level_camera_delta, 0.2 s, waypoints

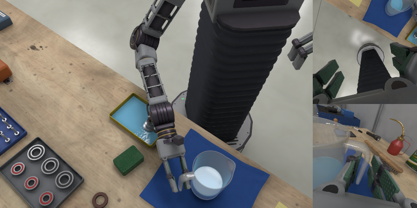R 76 787 260, 24 30 -92, -97 3 -24, 26. L 408 463 468, 0 100 0, -99 0 -10, 112. Camera 879, 0 81 58, 100 0 0

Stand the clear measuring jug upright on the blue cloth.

R498498506500500500500 L500500500500500500500
